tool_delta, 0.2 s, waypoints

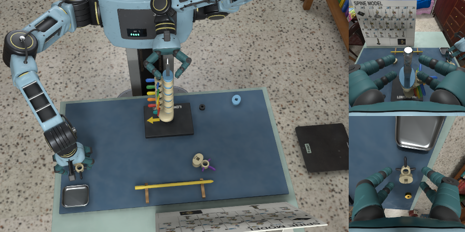R -304 1148 533, -3 99 11, -97 0 -25, 58, tips 19 -37 131, 19 37 131, -19 37 131, -19 -37 131. L -10 935 710, 7 50 -86, -100 0 -8, 39, tips 19 28 112, 19 -27 112, -19 -28 112, -19 28 112. Base. Camera 1219, 1 85 53, 100 -1 0

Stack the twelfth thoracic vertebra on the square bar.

R500500500t500499500i500501500m500500500r500500500 L499500491500494500501t500500500i500500500m500500500r500501500 B500500500
